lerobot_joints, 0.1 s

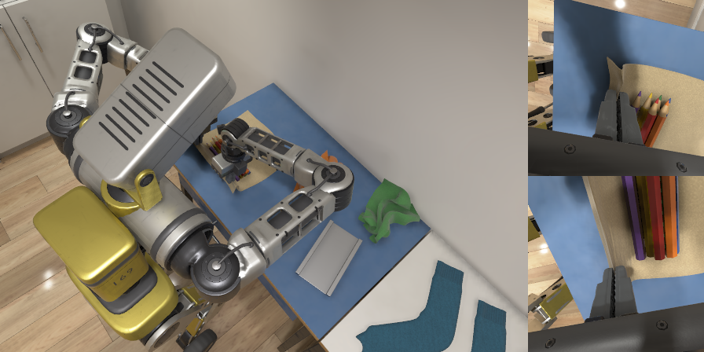R joints 93 12 -106 107 -88 74 12, 330 16 851, -5 0 -100, 99 -14 -5, 2. L joints 88 52 -101 121 -95 81 151, 354 187 851, -5 0 -100, 99 -14 -5, 2. Torso joints 370. Base. Camera -84 -361 1789, 45 28 -85, 67 -73 11
{"right_j1.pos": 93.4, "right_j2.pos": 11.5, "right_j3.pos": -105.6, "right_j4.pos": 107.0, "right_j5.pos": -88.3, "right_j6.pos": 74.3, "right_j7.pos": 12.4, "right_grip.pos": 2, "left_j1.pos": 87.8, "left_j2.pos": 52.0, "left_j3.pos": -100.8, "left_j4.pos": 121.1, "left_j5.pos": -95.2, "left_j6.pos": 81.1, "left_j7.pos": 151.2, "left_grip.pos": 2, "t1.pos": 370.1, "forward.pos": 0.0, "left.pos": 0.0, "turn_left.pos": 0.0}

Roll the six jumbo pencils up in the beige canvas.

{"right_j1.pos": 93.4, "right_j2.pos": 12.3, "right_j3.pos": -104.5, "right_j4.pos": 105.0, "right_j5.pos": -85.8, "right_j6.pos": 75.1, "right_j7.pos": 9.1, "right_grip.pos": 3, "left_j1.pos": 88.6, "left_j2.pos": 50.5, "left_j3.pos": -100.1, "left_j4.pos": 118.2, "left_j5.pos": -92.4, "left_j6.pos": 82.9, "left_j7.pos": 149.4, "left_grip.pos": 5, "t1.pos": 370.1, "forward.pos": 0.1, "left.pos": 0.0, "turn_left.pos": 0.0}
